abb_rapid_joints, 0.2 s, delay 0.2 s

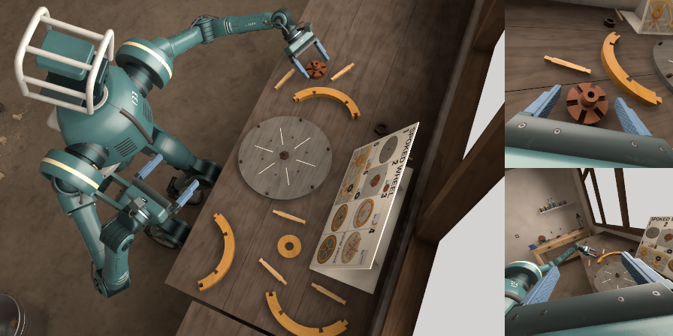R joints 50 38 -2 121 -71 72 -6, 390 -126 1144, 22 97 -7, 97 -22 -9, 110. L joints 6 63 13 82 -90 62 -40, 518 529 828, 73 -29 -62, -38 -93 0, 95. Torso joints 255. Base. Camera 856 -411 2081, -28 35 -90, 91 41 -12
T_ROB_R: MoveAbsJ [50.0,37.7,-1.8,120.6,-70.8,71.6,-5.8], vmax, fine, tool0;
T_ROB_R: g_MoveTo 110.0;
T_ROB_L: MoveAbsJ [6.2,62.5,13.2,82.3,-89.7,61.9,-39.7], vmax, fine, tool0;
T_ROB_L: g_MoveTo 95.0;
Set_torso [255.0];
Set_base [0.0,0.0,0.0];

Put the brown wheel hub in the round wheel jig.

T_ROB_L: MoveAbsJ [5.9,61.9,12.9,81.8,-89.8,61.2,-40.6], vmax, fine, tool0;
